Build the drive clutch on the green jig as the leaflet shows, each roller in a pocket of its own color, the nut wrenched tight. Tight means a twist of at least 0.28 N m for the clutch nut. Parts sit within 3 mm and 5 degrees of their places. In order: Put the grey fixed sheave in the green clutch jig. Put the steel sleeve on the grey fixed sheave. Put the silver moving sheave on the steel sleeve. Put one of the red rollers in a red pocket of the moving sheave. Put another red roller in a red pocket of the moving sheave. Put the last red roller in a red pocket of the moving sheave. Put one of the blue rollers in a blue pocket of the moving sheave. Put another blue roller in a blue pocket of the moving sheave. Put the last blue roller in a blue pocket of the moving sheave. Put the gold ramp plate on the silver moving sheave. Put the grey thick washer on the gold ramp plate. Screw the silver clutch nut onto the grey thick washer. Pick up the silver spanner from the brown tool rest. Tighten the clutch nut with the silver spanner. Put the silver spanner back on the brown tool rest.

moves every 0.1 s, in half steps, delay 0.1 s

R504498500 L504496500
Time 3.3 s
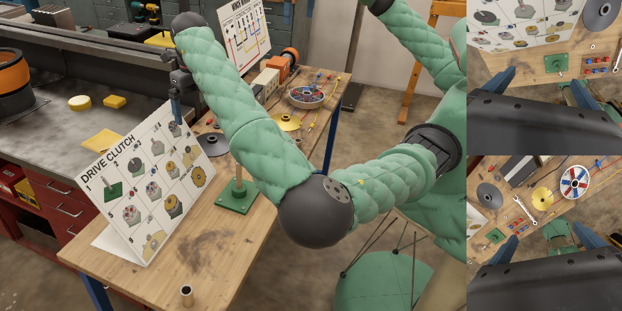C538 R556595567499600500573501568110e652596628 L475621454501600500572500569110e535601349

B500501505
B500503518
B501506534
B501509549
B501511562
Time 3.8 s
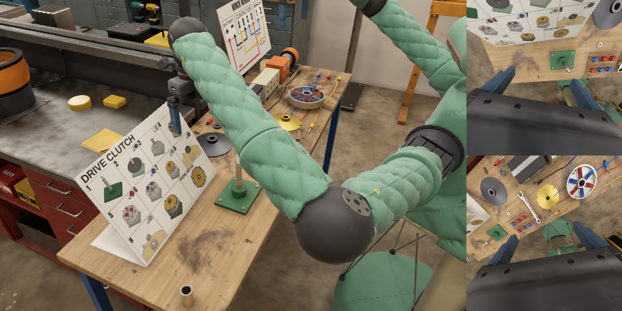C538 R548595557499600499568501573110e643596625 L475621440501600500567500574110e540602341

L502498496 B501513568
B502513569
B502512566
B501510557
B500508543
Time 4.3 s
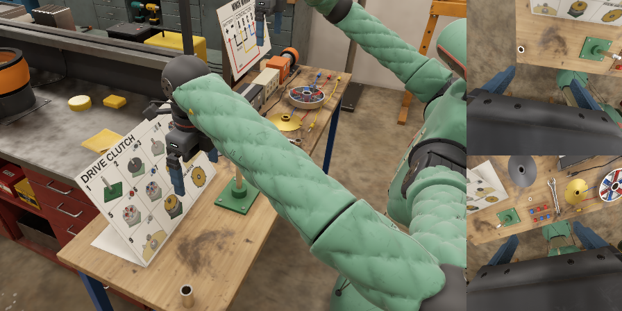C538 R526595519499600500549500587110e602596609 L482621388501600500548499588110e568601308

B500505526
hold
hold
hold
hold
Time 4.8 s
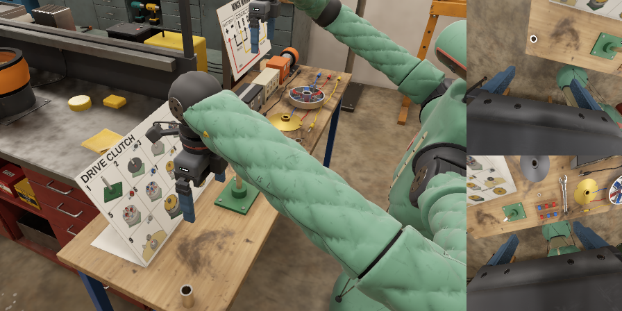C538 R522595509499600499544501590110e590596601 L486621375501600500542500591110e579601298

hold
hold
hold
hold
R494518508499500497460e498500499
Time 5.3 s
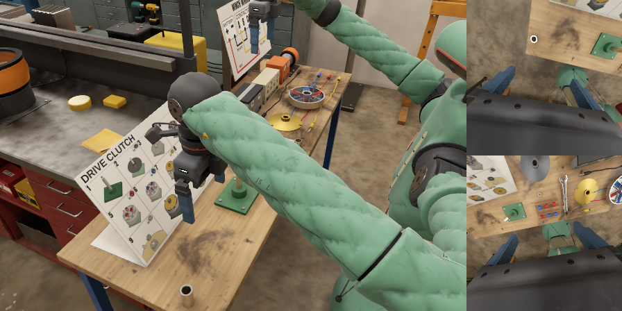C538 R521595509499600500544501590110e589596600 L486621375501600500542499591110e579601298

R481542511496500494460e505494503
R470566517495500491460e513486504
R462580519494500488463e517478502 L503498499
R458586522493500488500e511478496
R458588522493500488500e489508495
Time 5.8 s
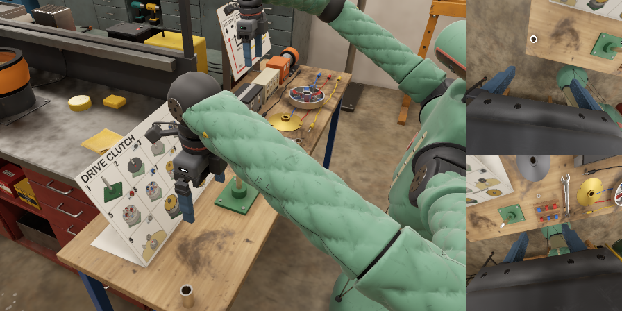C538 R514611512507600496544500590068e593592602 L486621375501600500543499591110e579601298

R457588524493500488500e470544497
R458590522493500488500e460562496
R459588520493500488500e459564494
R457590519493500488500e456566490
R457588519493500488500e456568486
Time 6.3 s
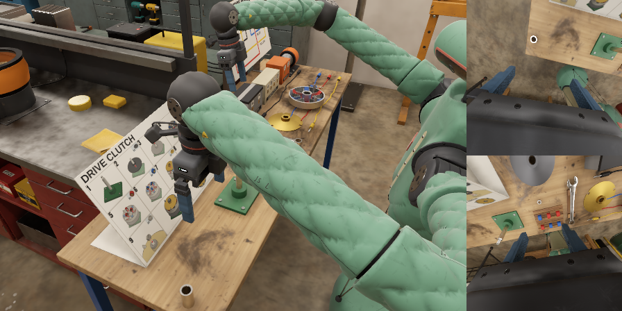C538 R502635518520598490544501590068e589600603 L486621375501600500543500591110e579601298

R459586520494500488500e459566485
R460588523494500488500e458568482
R457588524494500488500e458566477
R456590528493500488500e458568473
R454588527493500488500e456568468
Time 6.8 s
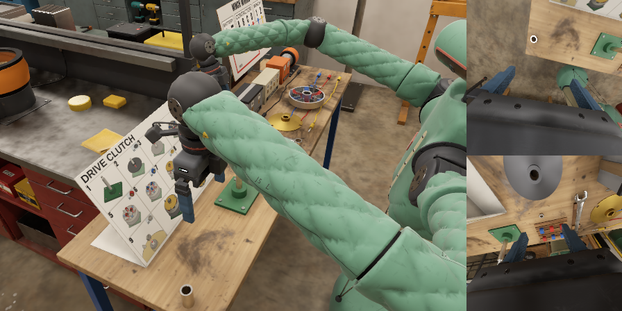C538 R490658523531594484544501590068e581616601 L486621375501600500543499591110e579601298

R455588525493500488500e456568463
R460582523494500488500
R468568520496500489500
R477548516
R491524509499500497500
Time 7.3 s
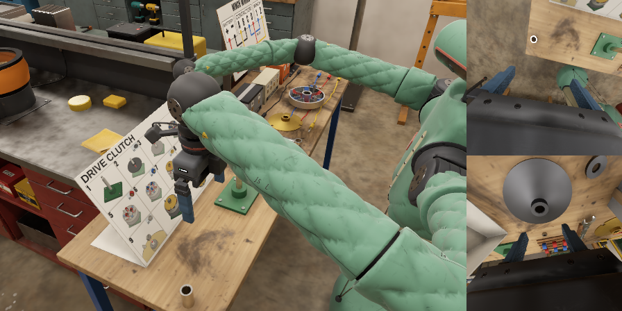C538 R479679529541589479544501590068e572631595 L486621375501600500543499591110e579601297

R500506504
hold
hold
hold
hold
R504496500
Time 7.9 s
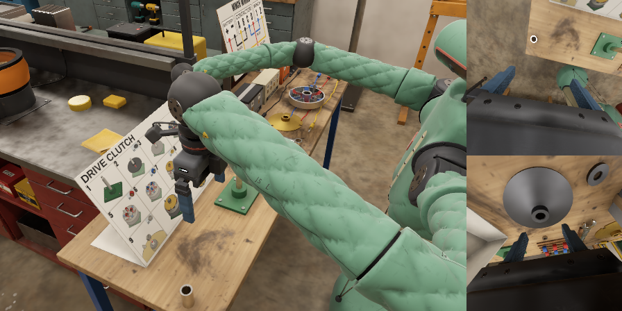C538 R478682530542588479544501590068e571634594 L486621375501600500543499591110e579601298

R504494500
hold
hold
hold
R503514499
R502532496
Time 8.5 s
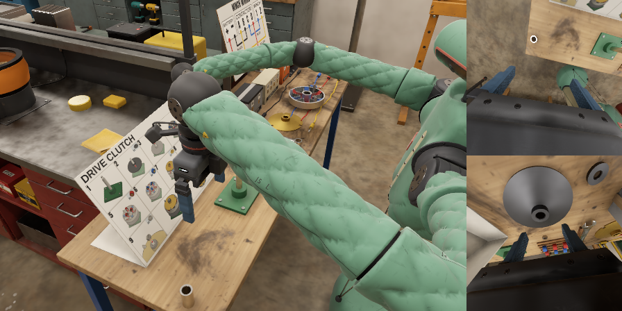C538 R478681530542588479544501590068e571634594 L486621375501600500543499591110e579601298

R502544496
R502544496
R503538499
R503528499
R502514501
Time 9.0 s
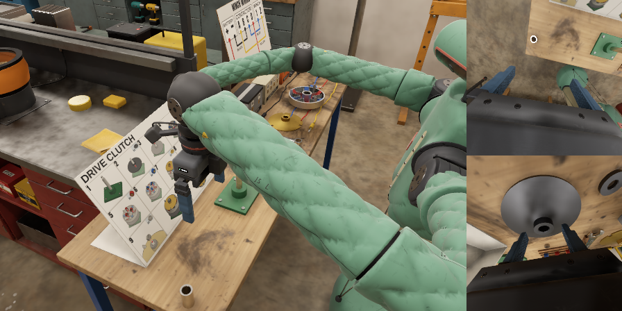C538 R478692529542588479544501590068e571639594 L486621375501600500543499591110e579601298

hold
hold
R504496502499500502460
R504496502500500500460
R504498502500500500460
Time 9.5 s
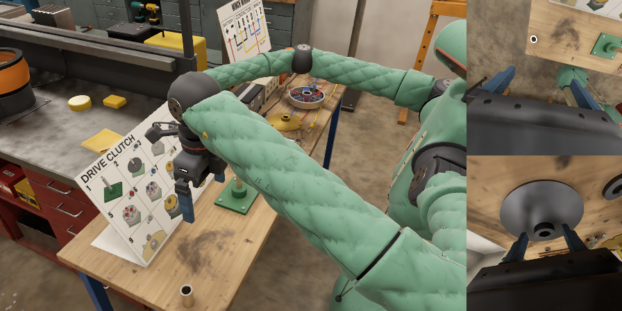C538 R478694529542588479544501590068e571641594 L486621375501600500543499591110e579601298

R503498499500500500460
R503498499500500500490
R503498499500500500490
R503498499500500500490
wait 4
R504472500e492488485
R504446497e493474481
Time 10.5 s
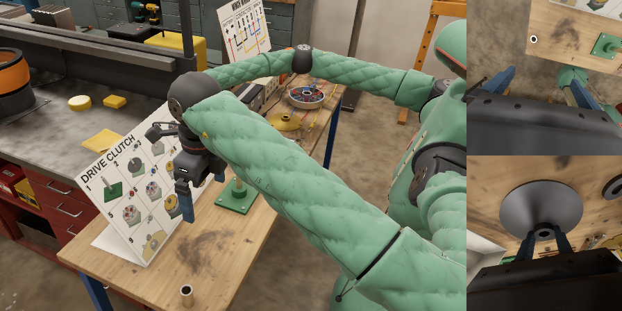C538 R478694529542588479544501590038e570641593 L486621375501600500543499591110e579601298

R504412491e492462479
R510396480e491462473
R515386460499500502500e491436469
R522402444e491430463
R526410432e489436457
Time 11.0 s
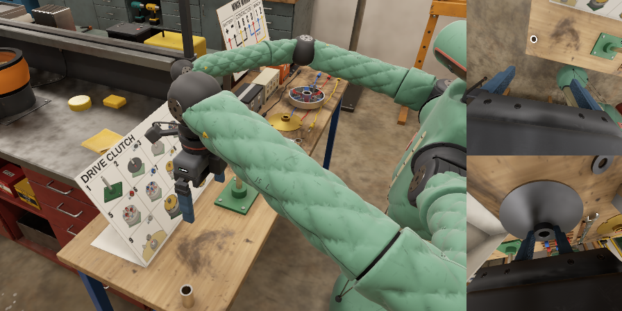C538 R479674524541589479544501590038e571629592 L486621375501600500543499591110e580602297

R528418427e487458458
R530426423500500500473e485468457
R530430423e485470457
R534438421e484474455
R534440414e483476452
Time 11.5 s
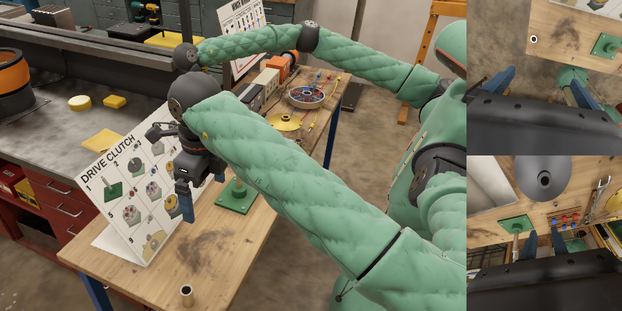C538 R486654505541589479544501590020e571614585 L486621375501600500543499591110e579601298

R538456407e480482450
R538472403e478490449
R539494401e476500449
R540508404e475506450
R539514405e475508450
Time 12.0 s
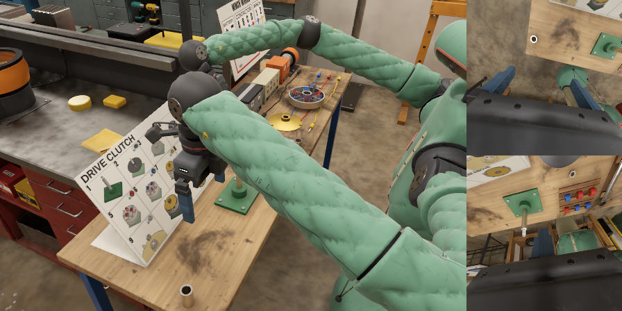C538 R495645481541589479544501590000e568608575 L486621375501600500543499591110e579601298

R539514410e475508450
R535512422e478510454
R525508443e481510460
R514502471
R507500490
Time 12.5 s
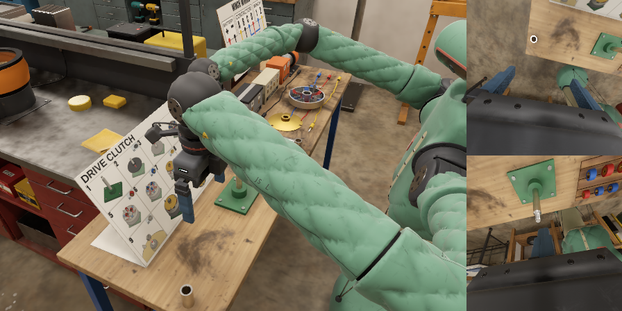C538 R503649460541589479544501590000e565607566 L486621375501600500543499590110e579601298

hold
hold
R494508522500500500540
R486520542500500500540
R479536567498500499540
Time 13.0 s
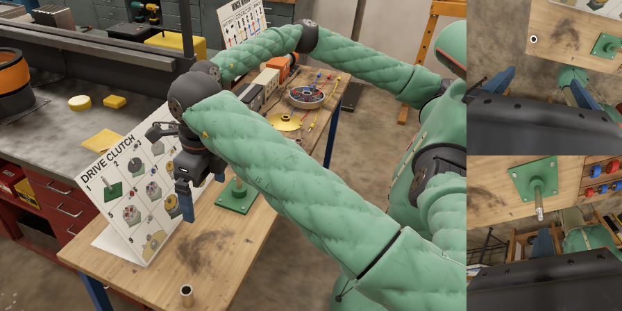C538 R503650459541589479544501590000e564608566 L486621375501600500543499591110e579601298

R474544581498500499540
R473548593500500500540e503536535
R474548596502500501525e506532534
R473546593e505536531
R471546593e502540528
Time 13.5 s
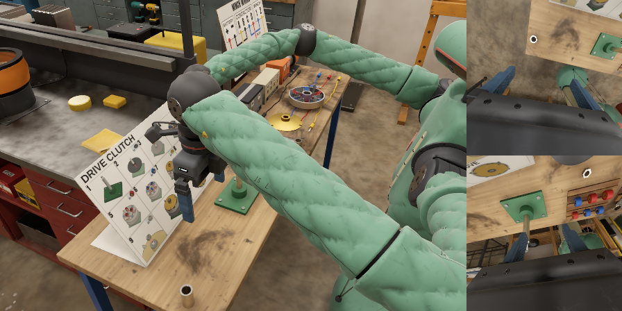C538 R496662480542588479544501590068e567615578 L486621375501600500543500591110e579601298

R469546596e503538526
R473546593500500500500e502538523
R473546593e502538519
R473546589e500538513
R478538569e496532505
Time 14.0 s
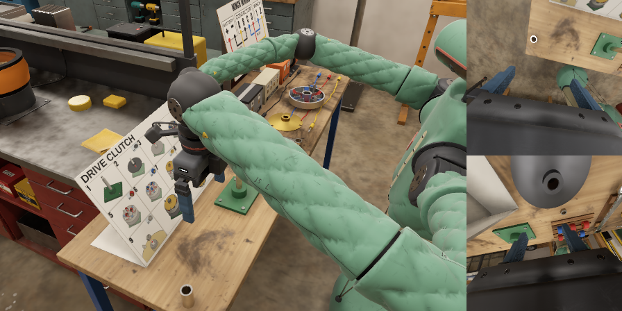C538 R488675504542588478544501590068e570624588 L486621375501600500542499591110e579601298

R482524551
R492512525
R499504511
hold
hold
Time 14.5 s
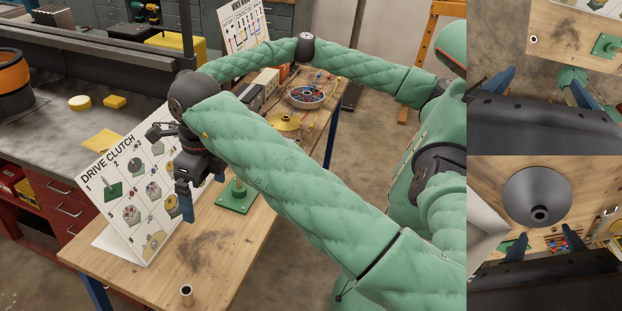C538 R483681516542588479544501590068e571628591 L486621375501600500543499591110e579601297

hold
hold
R501514498
R500532496
R501544494
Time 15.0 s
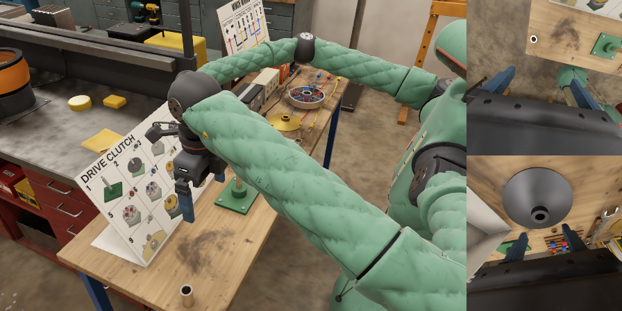C538 R483683515542588479544501590068e571628591 L486621375501600500543500591110e579601298

R502542496
R501540498
R500530500
R503514499
hold
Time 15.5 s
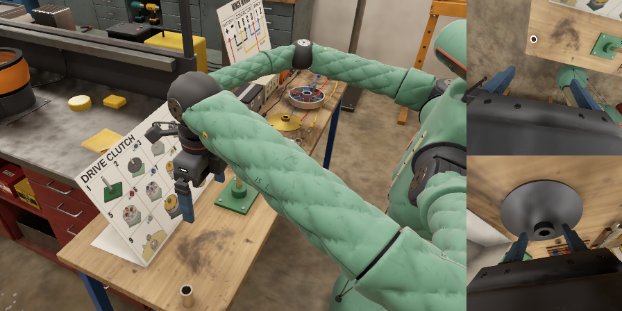C538 R483694515542588479544501590068e569634590 L486621375501600500543499591110e579601298

R504498502
R502498501500500500460
R502498501500500500460
R502496501500500500460
R504496502500500500460
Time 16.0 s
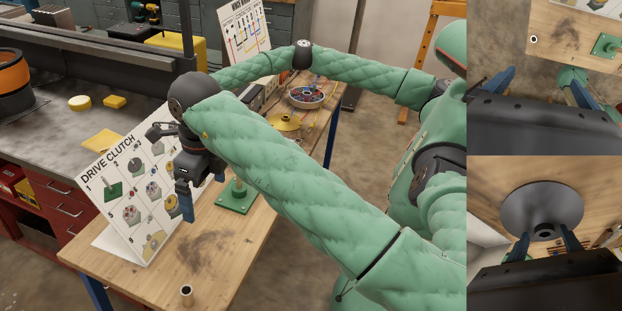C538 R483694514542588479544501590050e569635590 L486621375501600500543499591110e579601298

R504496502500500500461
hold
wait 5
R504470500e494490486
R504442500e496474485
R504406500e498460481
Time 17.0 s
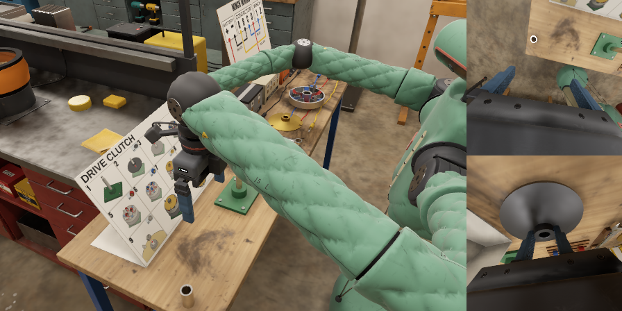C538 R483691515542588479544501590038e569634590 L486621375501600500543499591110e579601297

R504386500e497456479
R504376497e495454473
R503376490e493452468
R509388471e491456463
R517400451e489460459
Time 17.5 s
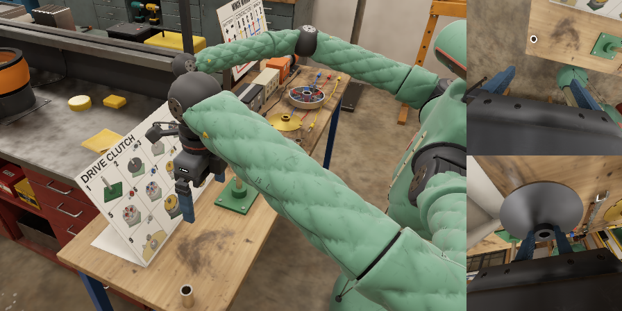C538 R483664513542588479544501590038e571620588 L486621375501600500543500591110e579602298

R529420425e488468456
R537442409e485476453
R542460398e481484451
R540472397e480490450
R540486393e477496447
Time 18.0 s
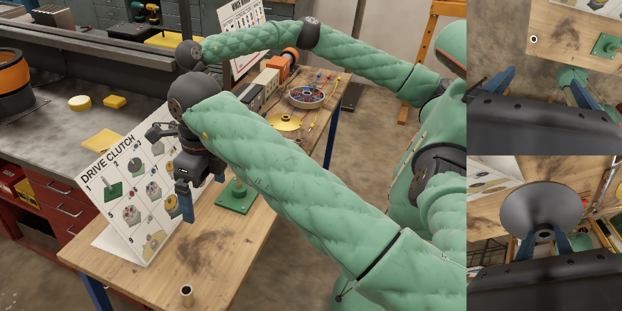C538 R491648491542589479544501590038e570610580 L486621375501600500543499591110e579601298

R541496391e476500444
R542502394e474502443
R540502397e475504441
R533502418e479506448
R524502441e482508458
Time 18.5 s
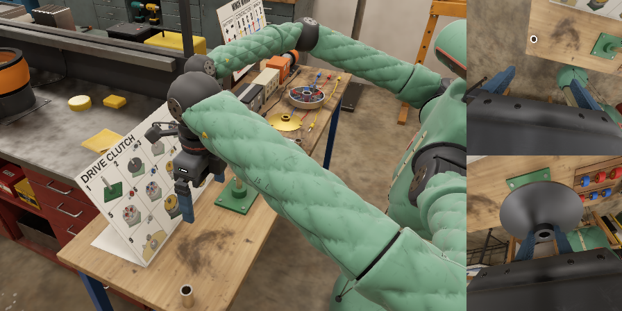C538 R501649464542588479544500590038e566607569 L486621375501600500543499591110e579601298

R515498469
hold
R504494502
hold
hold
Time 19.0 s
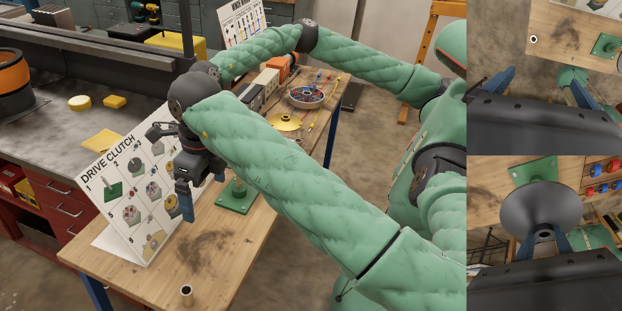C538 R504650458542588479544501590038e564607565 L486621375501600500543500591110e579601298

hold
hold
hold
R504494502
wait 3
R503510499
R502526501
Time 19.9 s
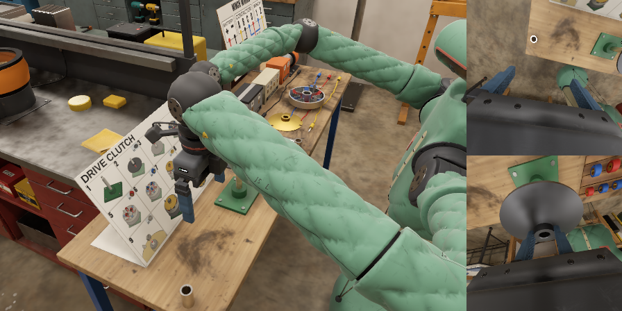C538 R504650458542588479544501590038e564607565 L486621375501600500543499591110e579601298

R500534500
R499528502
R500524500
R502526501
R504538502e489526490
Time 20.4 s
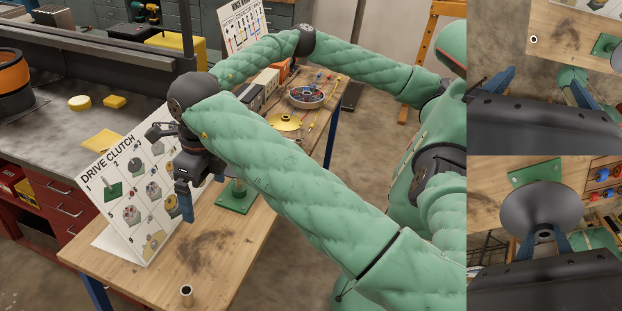C538 R503658457542588479544501590038e563612566 L486621375501600500543499591110e579601298

R502556501e488534492
R502564501e486542493
R502568501e486546493
R503562499e486542491
R504554500e489540490
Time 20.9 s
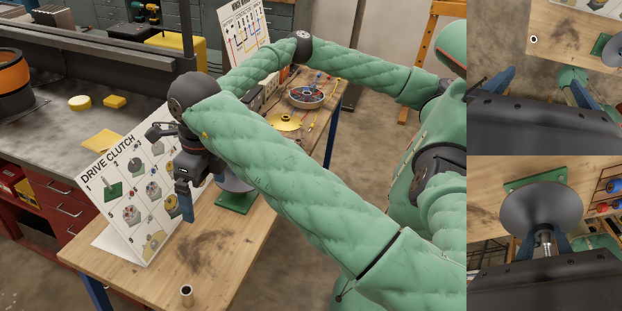C538 R503674458542588479544501590038e561619567 L486621375501600500543499591110e579601298

R503538499e491532491
R502524501e492526489
R502508501
hold
hold
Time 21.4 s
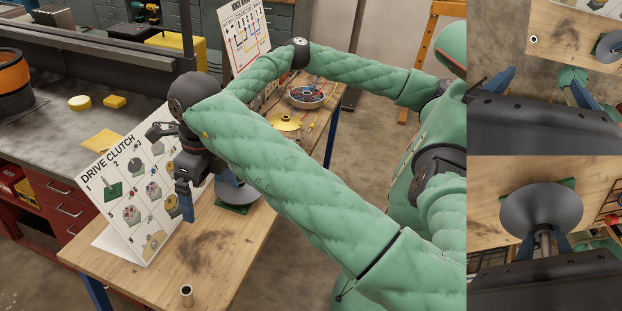C538 R503684458542588479544501590038e560624567 L486621375501600500543500591110e579601298

hold
R504498500499500502522 Le497486507
R504494500 L504500502500500500460e503474508
R502474501 L498520499500500500460e510464511
R501446503 L491548496500500500460e505482507
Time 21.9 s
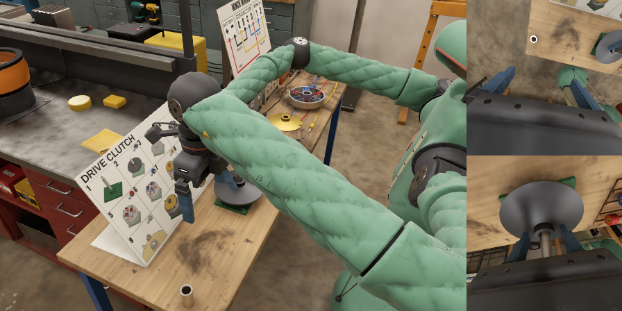C538 R503684457541588479544501590060e560624567 L486622375501600500543499591107e581599298

R501418503501500503500 L482574491499500502460e487518498
R503400504503500504500 L477594489500500500478e474548490
R506392512504500506500 L474608485e468560487
R513400524502500505505 L475608483e470558488
R527414551502500505500 L476604486499500502500e471556491
